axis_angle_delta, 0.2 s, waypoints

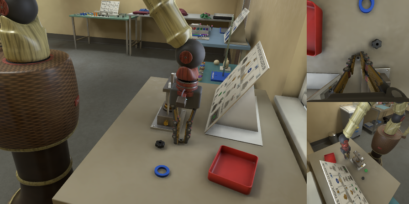R 619 -280 822, 0 0 -100, -96 28 0, 18. Base. Camera 495 -913 1263, 4 89 -44, 100 -3 3

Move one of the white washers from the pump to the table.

position: 0.0 0.1 0.1; gripper: 3.6
base: 0.0 0.0 0.0
